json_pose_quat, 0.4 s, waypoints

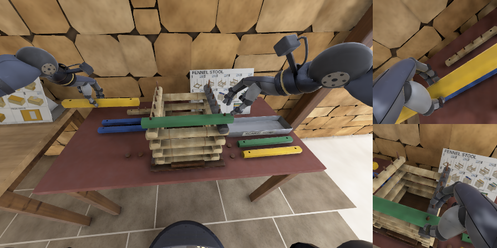R 452 -149 326, -3 53 -85, 100 6 0, 42, tips 15 18 125, 23 75 126, 6 75 125, -10 41 66, -21 39 59. L 593 379 254, 0 0 -100, -100 -6 0, 29, tips 15 -25 124, 23 -68 125, 6 -68 125, -10 -43 56, -22 -42 51. Base. Head -1 45. Camera 131 -1 568, 71 -1 -71, -2 -100 0
{"right": {"position": [0.452, -0.149, 0.326], "rotation": [0.200, -0.658, -0.701, -0.188], "gripper": 0.042, "thumb": [0.015, 0.018, 0.125], "index": [0.023, 0.075, 0.126], "middle": [0.006, 0.075, 0.125], "ring": [-0.010, 0.041, 0.066], "little": [-0.021, 0.039, 0.059]}, "left": {"position": [0.593, 0.379, 0.254], "rotation": [0.001, 0.730, -0.684, -0.001], "gripper": 0.029, "thumb": [0.015, -0.025, 0.124], "index": [0.023, -0.068, 0.125], "middle": [0.006, -0.068, 0.125], "ring": [-0.010, -0.043, 0.056], "little": [-0.022, -0.042, 0.051]}, "base": [0.000, 0.000, 0.000], "head": [-0.016, 0.787]}

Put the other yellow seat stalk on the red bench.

{"right": {"position": [0.452, -0.150, 0.326], "middle": [0.006, 0.075, 0.126]}, "left": {"position": [0.593, 0.380, 0.102], "rotation": [-0.001, 0.730, -0.684, 0.001], "gripper": 0.014, "thumb": [0.017, -0.048, 0.117], "index": [0.022, -0.056, 0.122], "middle": [0.005, -0.058, 0.121], "ring": [-0.010, -0.043, 0.055], "little": [-0.021, -0.041, 0.051]}}
